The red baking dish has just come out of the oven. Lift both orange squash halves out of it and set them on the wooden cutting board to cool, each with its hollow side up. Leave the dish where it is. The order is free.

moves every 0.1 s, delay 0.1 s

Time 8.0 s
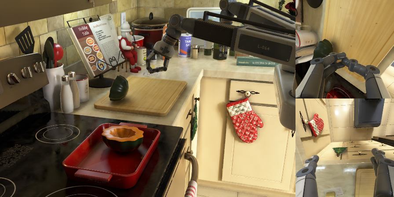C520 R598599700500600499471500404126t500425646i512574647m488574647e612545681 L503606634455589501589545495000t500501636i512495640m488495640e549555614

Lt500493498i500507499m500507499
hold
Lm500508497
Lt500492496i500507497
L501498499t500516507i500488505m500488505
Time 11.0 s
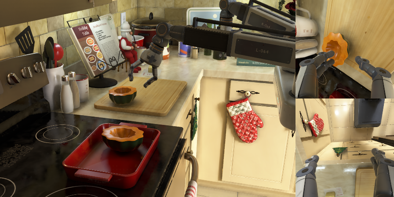C520 R598599700500600500471500404126t500425646i512574647m488574647e612545681 L488613616455589500589545497050t500534645i512467647m488467647e537560602

L490519498
L489521499
L489521499
L490518499t500497500i500503500m500503500
L493513499t500494499i500505499m500504499
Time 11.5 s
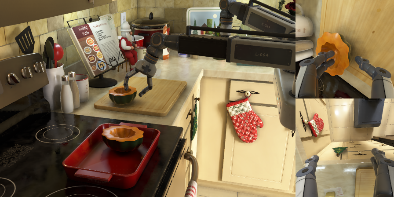C520 R598599700500600500471500404126t500425646i512574647m488574647e612545681 L482624616455589500589545496050t500534645i512467647m488467647e531568602

L496508499t500497500i500504500m500503500
L498504499t500491500i500510500m500510500
L499502499t500489500i500512500m500511500
Lt500488500i500511500m500512500
Lt500494499i500505499m500504499
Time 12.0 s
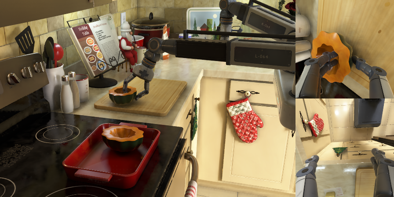C520 R598599700500600500471500404126t500425646i512574647m488574647e612545681 L480628616455589500589545497029t500524645i512477647m488478646e529573602

Lt500484493i500513495m500510496
L501498500t500475488i500521491m500517493
L501494499t500480491i500517493m500513495
L501488499t500479491i500519493m500516495
L500482499t500478491i500520493m500517494
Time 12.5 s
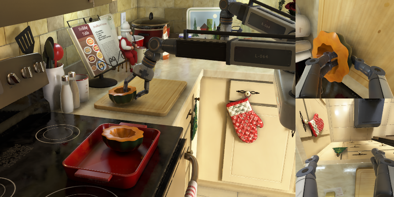C520 R598599700500600500471500404126t500425646i512574647m488574647e612545681 L480627616455589500589545497025t500521644i512478647m488479646e529572602

L501480499t500475489i500523491m500520492
L501479499t500472487i500525490m500523491
L501482500t500471486i500526489m500524490
L501489499500499501500
L501494499
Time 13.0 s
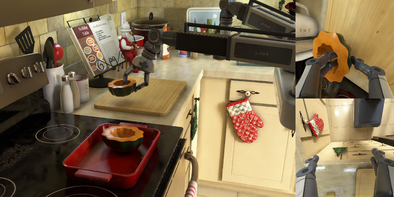C520 R598599700500600500471500404126t500425646i512574647m488574647e612545681 L480618616455589500589545497024t500521644i512479647m488480646e529565602

hold
hold
hold
hold
hold
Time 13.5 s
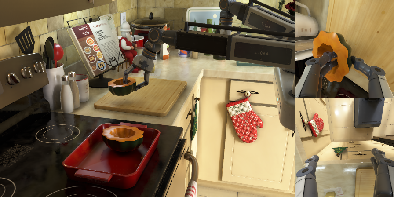C520 R598599700500600500471500404126t500425646i512574647m488574647e612545681 L480618616455589500589545497024t500521644i512479647m488480646e529564602

L502498500
hold
hold
hold
L505496507
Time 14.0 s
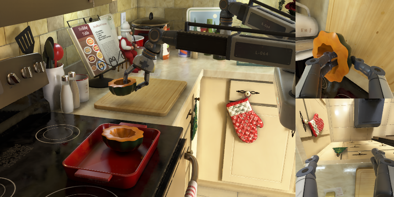C520 R598599700500600500471500404126t500425646i512574647m488574647e612545681 L480618616455589500589545497024t500521644i512479647m488480646e529564602

L511494516500501500500
L516492524500502501500
L519492530500502501500
L523493536500502500500
L525494541500502500500
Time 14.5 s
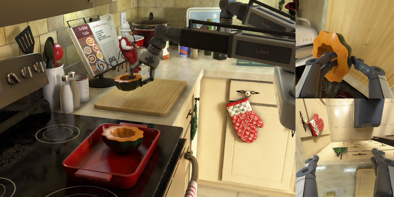C520 R598599700500600500471500404126t500425646i512574647m488574647e612545681 L487616628454589501589546495024t500521644i512479647m488480646e534563610

L526496543500503501500
L526497543501503500500
L525500540501502500500
L523504536500502501500
L520510530500502501500
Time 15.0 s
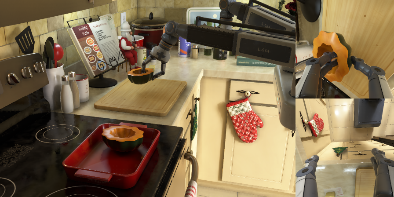C520 R598599700500600500471500404126t500425646i512574647m488574647e612545681 L501616651455589503589545491024t500521644i512479647m488480646e545562629

L516514524501502500500
L510517515
L505517507
L502515502
L501510500
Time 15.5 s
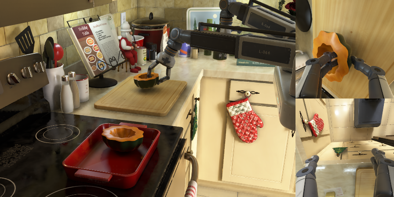C520 R598599700500600500471500404126t500425646i512574647m488574647e612545681 L506625661455589504589545489024t500521644i512479647m488480646e550570638

L501504498
hold
hold
hold
L500500499t500485495i500514496m500512496
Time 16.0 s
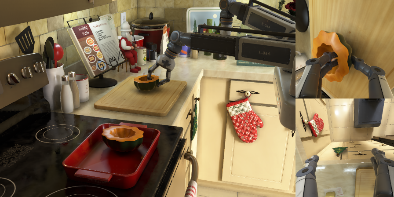C520 R598599700500600499471500404126t500425646i512574647m488574647e612545681 L507627661455589505588546489024t500521644i512479646m488480646e550572638

L500501499t500499500i500501500m500501500
Lt500501500i500499500m500499500
L501498499t500502499i500497500m500497500
L504492499t500502499i500496500m500496500
L508485499t500507500i500491500m500491500
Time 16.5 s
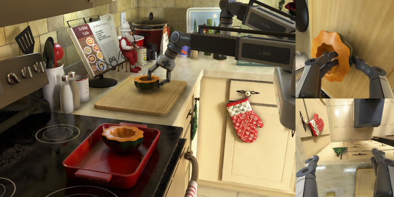C520 R598599700500600500471500404126t500425646i512574647m488574647e612545681 L507628661455589505588546490030t500524645i512477647m488477646e551573638

L512477498t500512500i500490500m500490500
L515470496t500509501
L516464488i500496500
L515463478499502500500
L509470464499505500500
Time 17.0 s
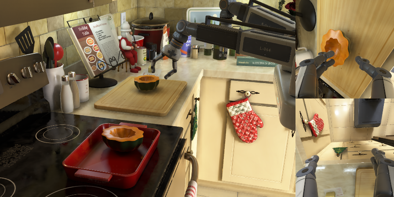C520 R598599701500600499471500404126t500425646i512574647m488574647e612545681 L514613657454589505588546489051t500535645i512467647m488467646e556562635

L503480453500508500500
L496488446500511499500
L493494445500512499500
L491496446500512500500
L492497446500512500500
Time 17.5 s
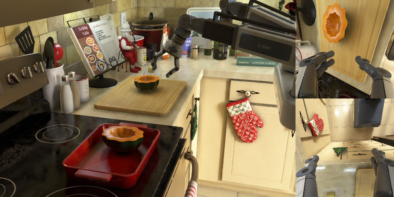C520 R598599700500600499471500404126t500425646i512574647m488574647e612545681 L513605631457589513585545473051t500535645i512467647m488467646e558554609

L491498446500512500500
L490498447499512500500
L490498446499512500500
L491499446500512500500
L490498446500512500500
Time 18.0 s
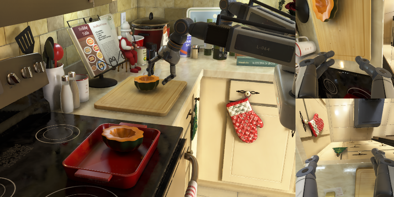C520 R598599700500600499471500404126t500425646i512574647m488574647e612545681 L507605603461589522577545454051t500535646i512467647m488467646e554554580

L490497446500512500500
L490497446499512500500
L490498446499512500500
L490498447500512500500
L491499447500512500500
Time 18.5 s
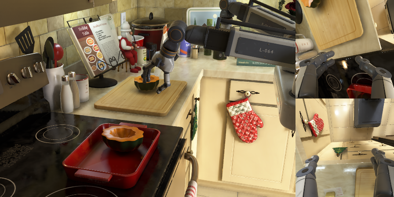C520 R598599700500600499471500404126t500425646i512574647m488574647e612545681 L501604574467589531564545438051t500535646i512467647m488467646e547553553

L491499447499512500500
R501499500 L490499446499512500500
L490498446500512500500
L490498446500512500500
L490497447499512500500
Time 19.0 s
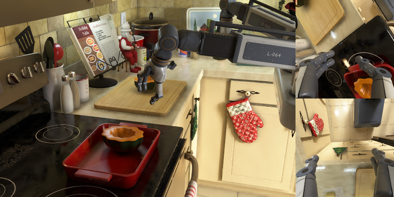C520 R598599700500600500471500404126t500425646i512574647m488574647e612545681 L496604545475589538548546425051t500535646i512467647m488467646e537553526

L491497448499512500500
L491498448500512500500
L490499448500511500500
L490499448499510500500
L491500449499509500500
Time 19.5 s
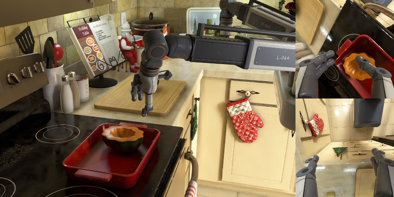C520 R598599700500600500471500404126t500425646i512574647m488574647e612545681 L490603517483589542530546416051t500535646i512467647m488467646e525552500

L492502452
L491505457
L492510465
L492514474
L494516488
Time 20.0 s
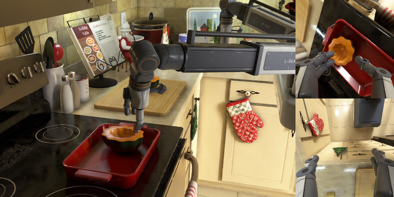C520 R598599700500600500471500404126t500425646i512574647m488574647e612545681 L485607494486589543525545414051t500535646i512467647m488467646e516554479

L497515498
L499508502
L500502501
L501499500500501500500
hold
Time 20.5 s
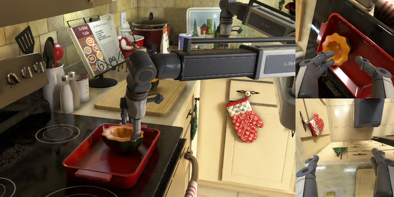C520 R598599700500600500471500404126t500425646i512574647m488574647e612545681 L483612492486589543525545414051t500535646i512467647m488467646e514559476

hold
hold
hold
L500499501
hold
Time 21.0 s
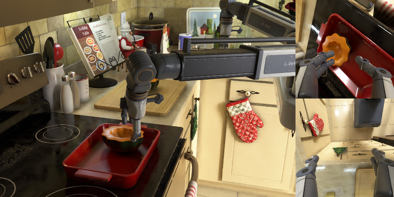C520 R598599700500600500471500404126t500425646i512574647m488574647e612545681 L483612492486589543525545414051t500535646i512467647m488467646e514559476

hold
hold
L501506502
L500514505
L499520508
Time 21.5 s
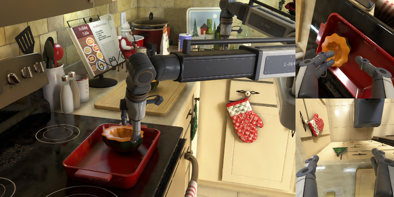C520 R598599700500600500471500404126t500425646i512574647m488574647e612545681 L483615493487589543525545414051t500535646i512467647m488467646e514560477

L498522509
L498521509
L497518508t500497500i500503500m500503500
L498513507t500494499i500505499m500504500
L499508504t500497500i500503500m500503500
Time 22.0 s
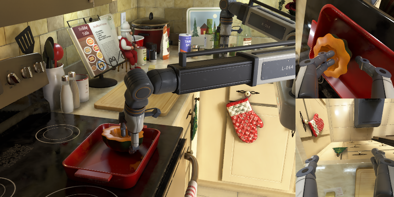C520 R598599700500600500471500404126t500425646i512574647m488574647e612545681 L481626498487589543525545414049t500534646i512468647m488468646e513570480

L500504502t500490500i500510500m500510500
L501501502t500489500i500512500m500512500
L501500501t500488500i500512500m500512500
Lt500497499i500504499m500502499
Lt500487494i500513495m500507496
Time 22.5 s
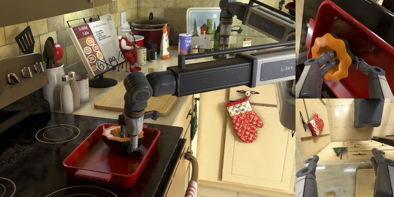C520 R598599700500600500471500404126t500425646i512574647m488574647e612545681 L481628499486589543525545414028t500523646i512475648m488479647e513572482

L501499500t500476488i500521491m500516493
L501494500t500474487i500524490m500519492
L501487500t500472487i500527490m500522492
L501480500t500475489i500525491m500521492
L501475500m500522492
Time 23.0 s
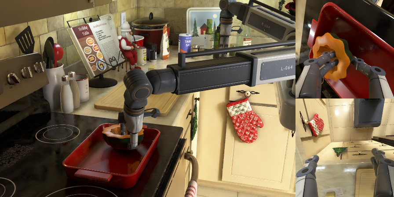C520 R598599700500600500471500404126t500425646i512574647m488574647e612545681 L481625499487589543525545414025t500520644i512476646m488479646e513571482

L501472500t500474488i500526490m500523491
L501472500
L501475500
L501481500
L501488500
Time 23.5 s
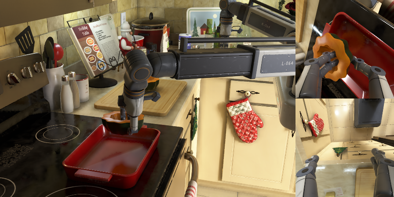C520 R598599700500600500471500404126t500425646i512574647m488574647e612545681 L481612499487589543525545414025t500520644i512477646m488480646e513560482

hold
hold
hold
L502497510
L503496522501499501500
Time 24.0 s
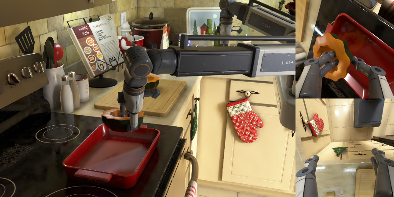C520 R598599700500600500471500404126t500425646i512574647m488574647e612545681 L481611499487589543525545414025t500520644i512477646m488480646e513558482

L503496533
L503496539
L504497546500499500500
L504497551
L504497554501499500500
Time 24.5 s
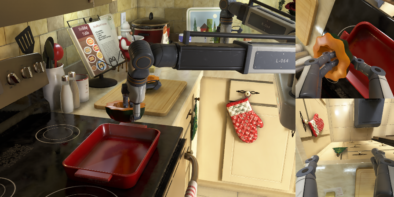C520 R598599700500600500471500404126t500425646i512574647m488574647e612545681 L483610520486589542526545414025t500520644i512477646m488480646e515557498

L504498554501498500500
L505498553
L505497554501499501500
L505497554501499501500
L505498554501499500500
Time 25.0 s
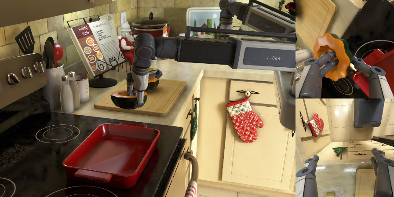C520 R598599700500600500471500404126t500425646i512574647m488574647e612545681 L485610550484589542528545415025t500520644i512477646m488480646e519558523

L504498554501499500500
L504498554501498501500
L505497554
L505497554501499500500
L504499554501499500500
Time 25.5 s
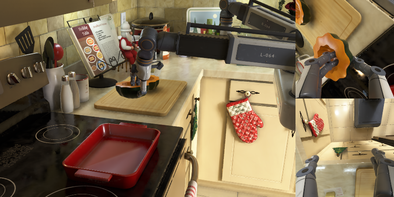C520 R598599700500600500471500404126t500425646i512574647m488574647e612545681 L487610580483589542530545416025t500520644i512477646m488480646e522558548

L504502553
L504506549501499501500
L504510545
L503516536501499500500
L503521527
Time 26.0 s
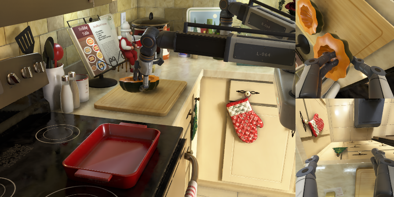C520 R598599701500600500471500404126t500425646i512574647m488574647e612545681 L489615607483589542532545417025t500520644i512477646m488480646e523560571

L502523516
L502521507
L501516502
L501511500
L501505499
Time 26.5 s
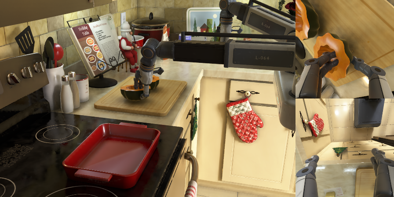C520 R598599701500600500471500404126t500425646i512574647m488574647e612545681 L489626614483589542532545417025t500520644i512477646m488480646e523571578

hold
hold
hold
L500502499499500500500t500486495i500513496m500512496
Lt500499500i500501500m500501500
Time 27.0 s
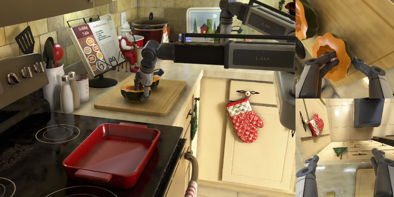C520 R598599700500600500471500404126t500425646i512574647m488574647e612545681 L489627614482589543532546417025t500521644i512477646m488480646e524572578

L500502500t500501500i500498500m500498500
L501500500t500502499i500497500m500497500
L502494497t500503499i500496500m500496500
L503486494t500508500i500493500m500491500
L505477490t500510501i500492500m500490500
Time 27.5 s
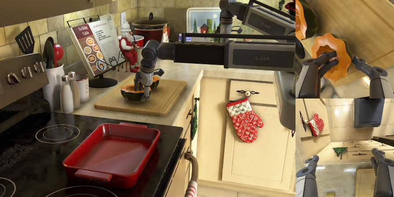C520 R598599701500600500471500404126t500425646i512574647m488574647e612545681 L490626613482589542532545417033t500525644i512473646m488476646e524572578

L506471487i500494500
L506466485i500497500
L506465484
L506467487
L505470491
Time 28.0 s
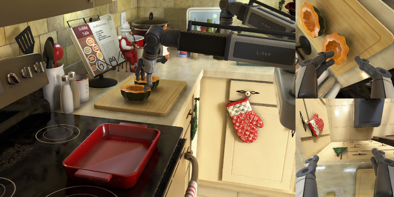C520 R598599700500600500471500404126t500425646i512574647m488574647e612545681 L493610605482589542532545417050t500534645i512467646m488467646e527559572

L503475495
L501481497
L500489499
hold
hold
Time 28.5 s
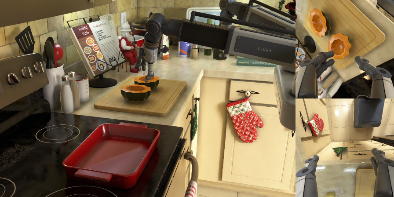C520 R598599700500600500471500404126t500425646i512574647m488574647e612545681 L493600604482589542532545417050t500534645i512467646m488467646e528550570

L501499499
hold
hold
L501499499
hold
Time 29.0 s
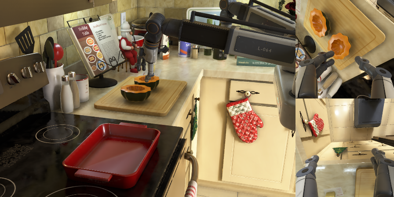C520 R598599700500600500471500404126t500425646i512574647m488574647e612545681 L493600604482589542532545417050t500534645i512467646m488467646e528550570

hold
hold
hold
hold
hold
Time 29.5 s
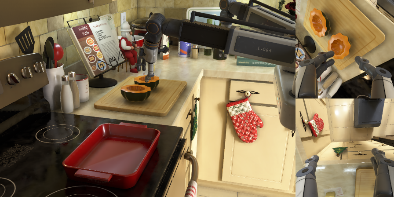C520 R598599700500600500471500404126t500425646i512574647m488574647e612545681 L493600604482589542532545417050t500534645i512467646m488467646e528550570

hold
hold
hold
hold
hold
